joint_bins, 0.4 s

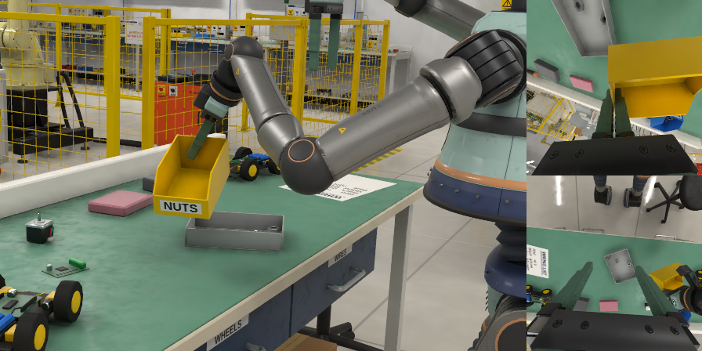R joints 112 10 -80 80 -70 106 -105, 410 -5 380, 0 0 -100, 0 100 0, 80. L joints 50 31 -33 99 42 -92 58, 580 199 210, 53 -14 -83, -28 90 -33, 2. Torso joints 380. Camera -201 1404 487, 45 -87 -22, -88 -47 4

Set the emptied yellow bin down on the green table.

128 128 128 128 128 128 128 255 135 118 94 99 91 116 128 0 128
